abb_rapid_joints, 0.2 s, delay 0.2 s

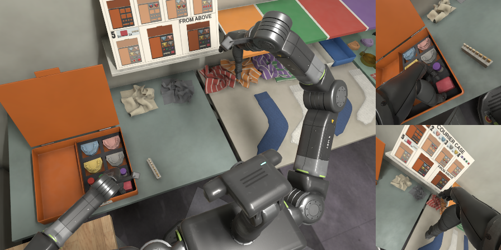R joints 129 30 -68 81 -96 110 -130, 471 -149 1306, 0 0 -100, 100 0 0, 96, tips 15 -12 123, 21 106 124, 4 106 125, -13 107 122, -28 104 102. L joints 99 80 -113 133 57 -57 65, 361 279 840, -19 -14 -97, -98 0 19, 24, tips 15 -20 124, 16 -74 126, 7 -44 69, -10 -41 61, -22 -41 54. Torso joints 251. Base. Camera -23 215 1901, 46 -23 -86, -34 -94 7
T_ROB_R: MoveAbsJ [128.9,29.9,-67.7,81.4,-95.7,110.4,-129.8], vmax, fine, tool0;
T_ROB_R: g_MoveTo 96.0;
T_ROB_R: Set_thumb [15.0,-12.0,123.1];
T_ROB_R: Set_index [21.1,105.6,124.2];
T_ROB_R: Set_middle [4.0,106.2,125.3];
T_ROB_R: Set_ring [-12.5,106.7,121.6];
T_ROB_R: Set_little [-28.1,104.4,102.2];
T_ROB_L: MoveAbsJ [99.2,80.5,-113.2,132.8,57.5,-56.6,65.4], vmax, fine, tool0;
T_ROB_L: g_MoveTo 24.3;
T_ROB_L: Set_thumb [15.5,-19.6,124.3];
T_ROB_L: Set_index [15.9,-73.8,125.7];
T_ROB_L: Set_middle [6.6,-44.0,68.9];
T_ROB_L: Set_ring [-9.6,-41.3,60.6];
T_ROB_L: Set_little [-22.1,-40.9,53.9];
Set_torso [250.6];
Set_base [0.0,0.0,0.0];

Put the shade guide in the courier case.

T_ROB_R: Set_thumb [14.9,-11.9,123.1];
T_ROB_L: MoveAbsJ [103.1,81.9,-109.1,134.5,64.5,-61.7,62.3], vmax, fine, tool0;
T_ROB_L: g_MoveTo 25.7;
T_ROB_L: Set_thumb [15.1,-18.7,124.3];
T_ROB_L: Set_index [14.9,-73.8,125.7];
T_ROB_L: Set_middle [6.6,-44.0,72.9];
T_ROB_L: Set_ring [-9.6,-41.1,62.7];
T_ROB_L: Set_little [-22.2,-40.8,56.4];
Set_base [-0.1,0.2,0.0];
